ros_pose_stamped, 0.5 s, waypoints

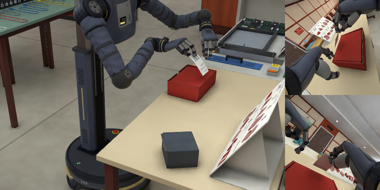R 484 33 978, 85 1 -53, 53 0 85, 0, tips 14 42 124, 23 52 125, 5 52 124, -10 43 56, -22 42 51. L 496 181 931, 15 -21 -97, -56 79 -26, 56, tips 15 -11 125, 24 -82 125, 6 -82 126, -10 -40 66, -22 -39 60. Base. Camera 1098 -1535 1624, -44 77 -46, 87 50 1
right_pose: {position: {x: 0.4839, y: 0.0332, z: 0.9784}, orientation: {x: 0.618, y: 0.620, z: 0.343, w: 0.341}}
right_gripper: {position: 0.0000}
right_thumb: {thumb_x: 0.0140, thumb_y: 0.0417, thumb_z: 0.1236}
right_index: {index_x: 0.0233, index_y: 0.0518, index_z: 0.1251}
right_middle: {middle_x: 0.0051, middle_y: 0.0524, middle_z: 0.1242}
right_ring: {ring_x: -0.0098, ring_y: 0.0428, ring_z: 0.0556}
right_little: {little_x: -0.0218, little_y: 0.0416, little_z: 0.0511}
left_pose: {position: {x: 0.4958, y: 0.1810, z: 0.9312}, orientation: {x: -0.302, y: 0.945, z: -0.122, w: 0.040}}
left_gripper: {position: 0.0557}
left_thumb: {thumb_x: 0.0148, thumb_y: -0.0113, thumb_z: 0.1246}
left_index: {index_x: 0.0239, index_y: -0.0820, index_z: 0.1254}
left_middle: {middle_x: 0.0057, middle_y: -0.0820, middle_z: 0.1259}
left_ring: {ring_x: -0.0095, ring_y: -0.0399, ring_z: 0.0658}
left_little: {little_x: -0.0215, little_y: -0.0392, little_z: 0.0595}
base: {forward: 0.0000, left: 0.0000, turn_left: 0.000}

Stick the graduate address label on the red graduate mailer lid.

right_pose: {position: {x: 0.4757, y: 0.0336, z: 0.9490}, orientation: {x: 0.618, y: 0.620, z: 0.343, w: 0.340}}
right_gripper: {position: 0.0001}
right_thumb: {thumb_x: 0.0143, thumb_y: 0.0579, thumb_z: 0.1173}
right_index: {index_x: 0.0216, index_y: 0.0427, index_z: 0.1209}
right_middle: {middle_x: 0.0049, middle_y: 0.0437, middle_z: 0.1199}
right_ring: {ring_x: -0.0100, ring_y: 0.0422, ring_z: 0.0562}
right_little: {little_x: -0.0210, little_y: 0.0408, little_z: 0.0519}
left_pose: {position: {x: 0.4957, y: 0.1810, z: 0.9320}, orientation: {x: -0.302, y: 0.944, z: -0.122, w: 0.040}}
left_gripper: {position: 0.0451}
left_thumb: {thumb_x: 0.0148, thumb_y: -0.0153, thumb_z: 0.1247}
left_index: {index_x: 0.0239, index_y: -0.0759, index_z: 0.1254}
left_middle: {middle_x: 0.0059, middle_y: -0.0747, middle_z: 0.1259}
left_ring: {ring_x: -0.0095, ring_y: -0.0402, ring_z: 0.0664}
left_little: {little_x: -0.0212, little_y: -0.0392, little_z: 0.0593}
base: {forward: 0.0000, left: -0.0001, turn_left: 0.001}
